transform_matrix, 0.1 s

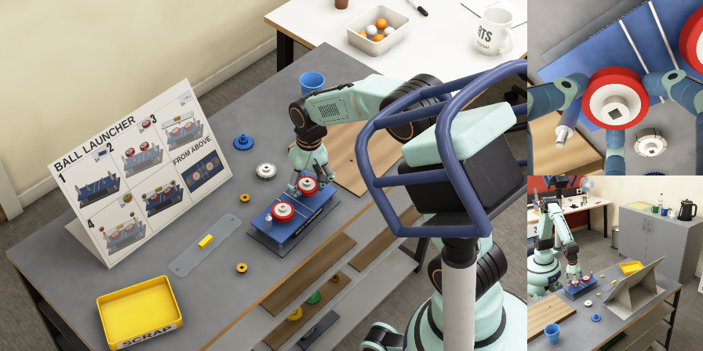R 397 -148 90, 0 0 -100, 95 30 0, 49, tips 0 -33 146, 29 17 146, -28 17 146. Base. Camera -67 864 1367, 34 -58 -75, -87 -49 -2
matrix: -0.300 0.954 -0.004 0.397 0.954 0.300 0.004 -0.148 0.005 -0.003 -1.000 0.090; gripper: 0.049; thumb: 0.000 -0.033 0.146; index: 0.029 0.017 0.146; middle: -0.028 0.017 0.146
base: 0.000 0.000 0.000

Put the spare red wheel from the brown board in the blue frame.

matrix: -0.301 0.954 -0.004 0.397 0.954 0.301 0.004 -0.148 0.005 -0.003 -1.000 0.085; gripper: 0.035; thumb: 0.000 -0.017 0.141; index: 0.009 0.005 0.138; middle: -0.008 0.005 0.138
